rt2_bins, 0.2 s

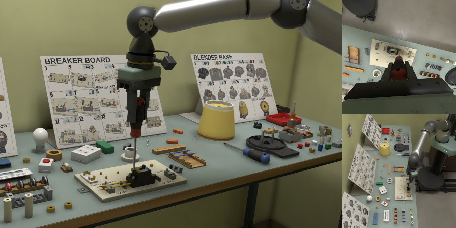R 733 95 201, 0 0 -100, 51 86 0, 32. Camera 601 1122 500, 5 -96 -27, -99 -7 9

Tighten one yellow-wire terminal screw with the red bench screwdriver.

0 128 128 126 128 128 128 254
